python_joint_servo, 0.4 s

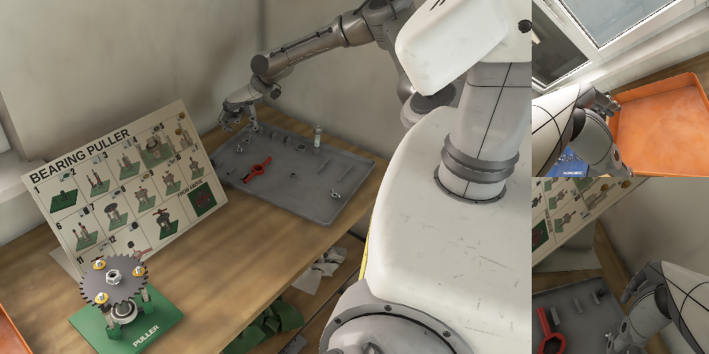R joints 62 84 -89 81 125 -26 -35, 630 -581 110, 0 0 -100, 91 41 0, 18, tips 16 27 122, 18 75 123, 6 47 80, -11 43 71. L joints 35 62 -12 127 53 -100 51, 595 374 343, 0 0 -100, -99 -11 0, 104, tips 9 10 133, 25 -112 135, 6 -113 135, -11 -113 131. Torso joints 782. Base. Camera 88 408 854, 33 -70 -63, -91 -42 0
right.servo_j([1.077, 1.457, -1.558, 1.414, 2.176, -0.451, -0.607])
right.gripper.move(0.018)
right.move_thumb(0.016, 0.027, 0.122)
right.move_index(0.018, 0.075, 0.123)
right.move_middle(0.006, 0.047, 0.080)
right.move_ring(-0.011, 0.043, 0.071)
left.servo_j([0.602, 1.090, -0.209, 2.212, 0.931, -1.739, 0.894])
left.gripper.move(0.104)
left.move_thumb(0.009, 0.010, 0.133)
left.move_index(0.025, -0.112, 0.135)
left.move_middle(0.006, -0.113, 0.135)
left.move_ring(-0.011, -0.113, 0.131)
torso.move(0.782)
base.move(0.000, 0.000, 0.000)

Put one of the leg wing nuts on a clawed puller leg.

right.servo_j([0.895, 1.245, -1.262, 0.947, 2.330, -0.733, -1.049])
right.move_index(0.018, 0.074, 0.123)
right.move_ring(-0.011, 0.043, 0.070)
left.servo_j([0.600, 1.091, -0.207, 2.215, 0.932, -1.740, 0.895])
